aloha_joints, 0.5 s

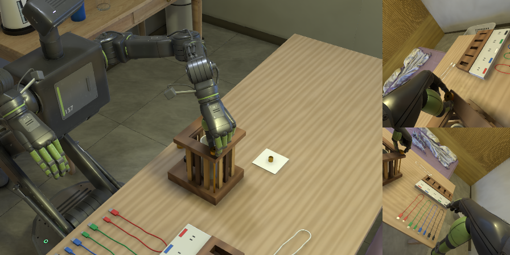R joints 7 116 31 116 -71 79 -143, 368 -326 307, 0 0 -100, 100 0 0, 96, tips 15 -12 123, 21 106 124, 4 106 125, -13 107 122, -28 104 102. L joints 104 15 -82 63 82 -73 24, 626 25 214, 0 1 -100, -90 43 1, 9, tips 14 -30 124, 15 -64 125, 6 -44 69, -10 -40 61, -21 -40 55. Torso joints 251. Base. Camera 1195 -808 1128, -47 61 -64, 80 59 -3
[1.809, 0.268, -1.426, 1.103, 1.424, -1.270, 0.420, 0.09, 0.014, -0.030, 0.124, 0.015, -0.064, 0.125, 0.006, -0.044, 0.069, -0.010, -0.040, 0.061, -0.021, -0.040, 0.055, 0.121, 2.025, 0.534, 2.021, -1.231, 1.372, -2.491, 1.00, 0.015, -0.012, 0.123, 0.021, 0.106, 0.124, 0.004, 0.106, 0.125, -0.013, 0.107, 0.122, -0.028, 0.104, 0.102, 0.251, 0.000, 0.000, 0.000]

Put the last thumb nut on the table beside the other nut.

[1.895, 0.019, -1.596, 0.927, 1.202, -1.643, 1.374, 0.00, 0.016, -0.047, 0.119, 0.017, -0.048, 0.120, 0.006, -0.044, 0.064, -0.010, -0.042, 0.057, -0.021, -0.041, 0.052, 0.120, 2.020, 0.529, 2.030, -1.239, 1.368, -2.486, 1.00, 0.015, -0.012, 0.123, 0.021, 0.106, 0.124, 0.004, 0.106, 0.125, -0.013, 0.107, 0.122, -0.028, 0.104, 0.102, 0.254, 0.000, 0.000, 0.000]
